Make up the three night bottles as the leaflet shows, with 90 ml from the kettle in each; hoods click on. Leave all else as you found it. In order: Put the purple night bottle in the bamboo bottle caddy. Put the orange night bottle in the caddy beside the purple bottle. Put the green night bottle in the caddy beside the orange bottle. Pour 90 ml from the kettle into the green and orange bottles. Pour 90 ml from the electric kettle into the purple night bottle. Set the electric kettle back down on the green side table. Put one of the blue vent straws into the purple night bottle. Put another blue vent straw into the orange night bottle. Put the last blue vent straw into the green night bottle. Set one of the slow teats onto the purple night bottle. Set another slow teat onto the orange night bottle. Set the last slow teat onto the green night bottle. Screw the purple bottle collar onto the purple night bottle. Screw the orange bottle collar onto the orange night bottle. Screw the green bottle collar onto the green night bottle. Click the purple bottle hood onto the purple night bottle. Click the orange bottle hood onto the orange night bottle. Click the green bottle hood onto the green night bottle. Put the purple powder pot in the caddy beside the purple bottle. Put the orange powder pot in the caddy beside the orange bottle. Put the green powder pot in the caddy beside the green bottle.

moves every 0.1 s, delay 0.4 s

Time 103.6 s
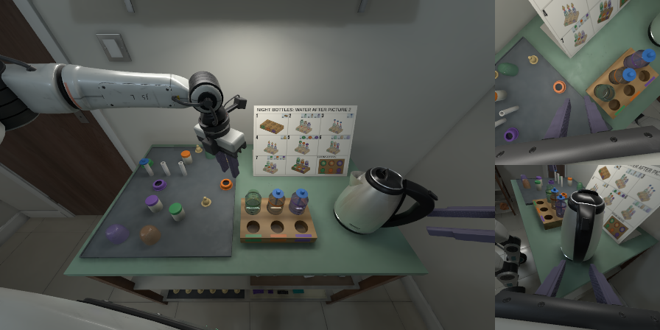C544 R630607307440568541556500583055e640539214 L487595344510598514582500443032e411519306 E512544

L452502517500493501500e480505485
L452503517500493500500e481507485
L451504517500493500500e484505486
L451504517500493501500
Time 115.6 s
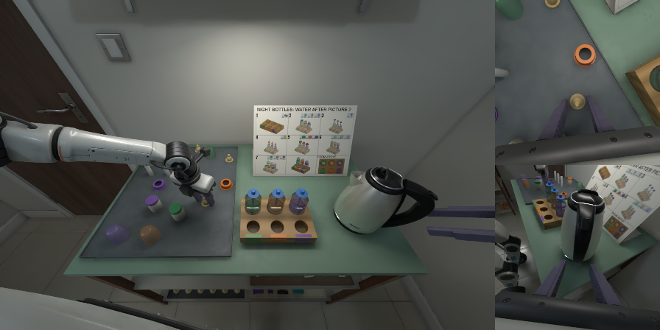C544 R630607307440568541556500583055e640539214 L464633340506598516593500464044e399533300 E512544

hold
hold
hold
hold
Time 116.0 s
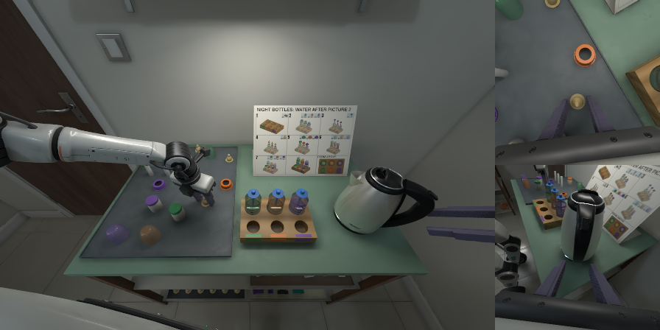C544 R630607307440568541556500583055e640539214 L464633340506598516593500464044e399533300 E512544

hold
hold
hold
hold
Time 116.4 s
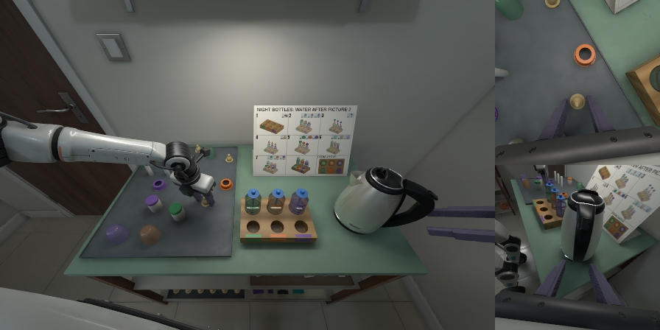C544 R630607307440568541556500583055e640539214 L464633340506598516593500464044e399533300 E512544

hold
L501492500
L502479500
L507468500
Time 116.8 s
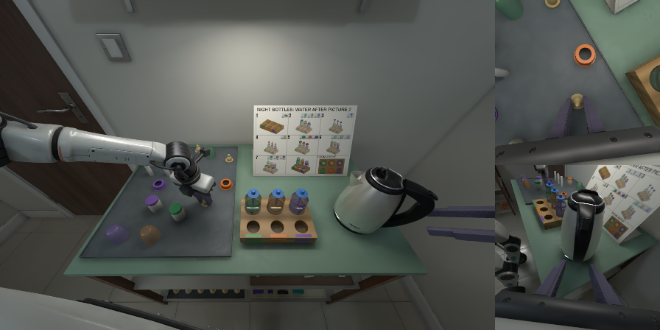C544 R630607307440568541556500583055e640539214 L464633340506598516593500464025e399533300 E512544

L515465498500501500500e505483502
L525464498500504500500e513481507
L532464497500506501500
L536466496500507500500
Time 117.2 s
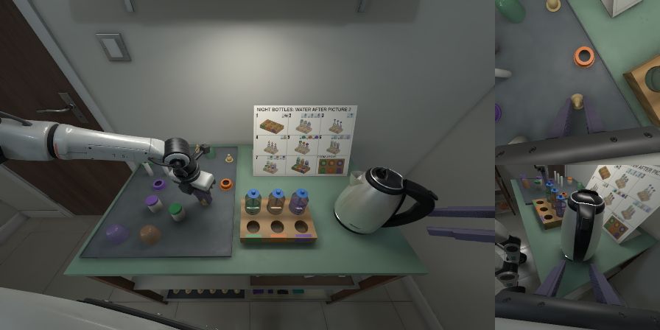C544 R630607307440568541556500583055e640539214 L464629340506598516593500464025e398532300 E512544

L539469496499508500500
L542472496499508500500
L545476495500508500500
L546479494500508500500e537487511
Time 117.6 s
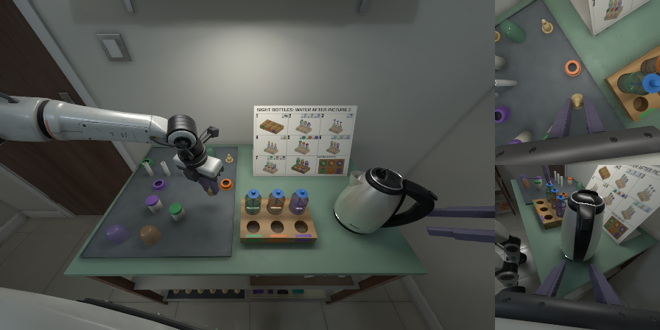C544 R630607307440568541556500583055e640539214 L475613339507598516591500459025e403524302 E512544

L547482494500508500500
L549487494500509499500
L550492494500509499500
L550496494500508500500
